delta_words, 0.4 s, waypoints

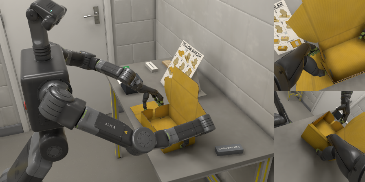R 181 984 1136, -3 100 5, -55 -5 83, 3, tips 18 48 119, 21 67 125, 3 64 127, -14 62 124, -30 93 108. L 62 935 1387, 16 94 -29, -91 3 -42, 74, tips 13 -2 124, 20 -91 125, 4 -91 125, -13 -91 121, -27 -92 108. Base. Camera 1802, -1 51 86, 100 3 0

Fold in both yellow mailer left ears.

R right 1 down 9 near 1 tipnear 1 close 3t498516492i500494498m501495499r501496498l500501499 L right 20 near 40 tipaway 1 open 4t502502500i501498500m500500500r500500500l500500500 B500500500
